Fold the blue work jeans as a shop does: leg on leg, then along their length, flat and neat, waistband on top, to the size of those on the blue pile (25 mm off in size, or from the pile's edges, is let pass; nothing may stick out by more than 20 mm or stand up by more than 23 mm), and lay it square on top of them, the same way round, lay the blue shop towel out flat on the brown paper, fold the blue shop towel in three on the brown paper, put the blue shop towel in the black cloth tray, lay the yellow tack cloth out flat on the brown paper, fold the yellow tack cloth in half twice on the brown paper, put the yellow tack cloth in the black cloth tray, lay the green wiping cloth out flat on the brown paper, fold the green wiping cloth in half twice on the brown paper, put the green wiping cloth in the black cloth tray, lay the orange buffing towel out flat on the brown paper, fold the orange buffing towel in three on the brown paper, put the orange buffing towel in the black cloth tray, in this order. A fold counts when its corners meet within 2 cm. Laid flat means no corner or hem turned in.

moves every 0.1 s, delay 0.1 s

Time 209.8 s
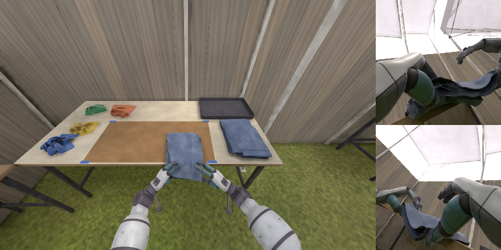C542 R517679344423534554472406520110t522490653i530622656m506620656e610650216 L481682354565527571481596480008t521463653i526435654m506435655e437664206 E500542

hold
Rt500502501
Lt502470490i499518492
Lt502470490
hold
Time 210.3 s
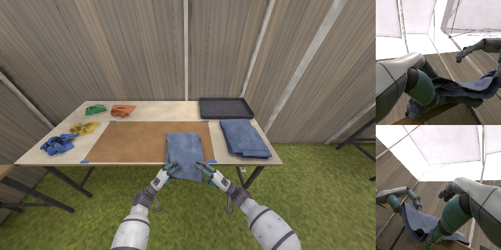C542 R517679344423534554472406520117t521489653i529626655m506626655e610650216 L481682354565527571481596480008t522463654i531435655m506435655e437664206 E500542

hold
R497504498501504501500
R494509497502509502500
R491512496502510502500
R491510496502510502500
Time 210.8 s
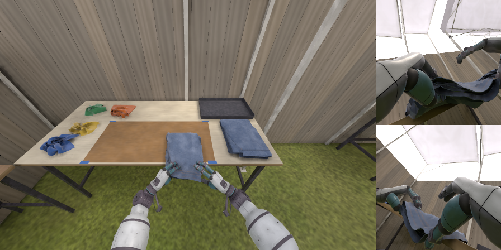C542 R516681343426532559475405521117t521489653i529626655m506626655e605652212 L481682354565528571481596480008t522463654i531435655m506435655e437664206 E500542

R492511496502511502500
R493511498502510502500
R491506507501506502500
R489502516
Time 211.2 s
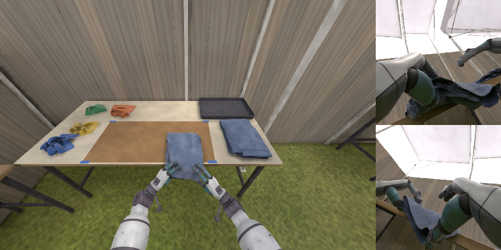C542 R513686343435528570481404521117t521489653i529626655m506626655e590657204 L481682354565527571481596480008t522463654i531435655m506435655e437664206 E500542

R488501521
R489502521
R489501520
R488500520
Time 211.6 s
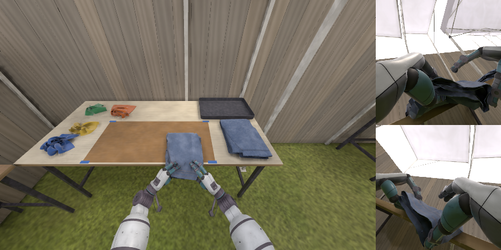C542 R508687350436527572482404521117t521489653i529626655m506626655e585660210 L481682354565527571481596480008t522463654i531435655m506435655e437664206 E500542

R488500521
R489500520
R494494513
R498488505
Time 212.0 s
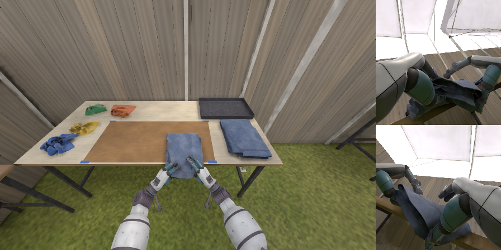C542 R503687360436527572482404521117t521489653i529626655m506626655e581662219 L481682354565527571481596480008t522463654i531435655m506435655e437664206 E500542

R500485501t500501500e502499497
R500485500
R500487499
R500490497
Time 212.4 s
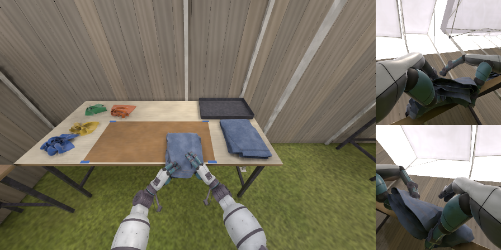C542 R502681361436528572482404521118t522488652i529626655m506626655e582662219 L481682354565527571481596480008t522463654i531435655m506435655e437664206 E500542

R500492495
R500492495t499502500
R500491496
R500492497
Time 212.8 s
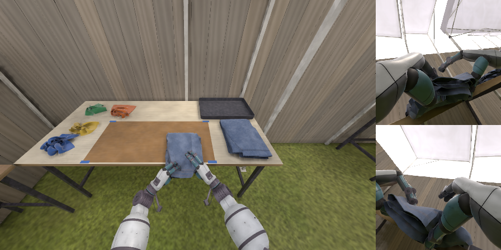C542 R502677360436528572482404521117t521489652i529626655m506626655e584661217 L481682354565527571481596480008t522463654i531435655m506435655e437664206 E500542

R500495498t500501500
Rt501499499 L500500500
Rt501497499
Rt501497499
hold
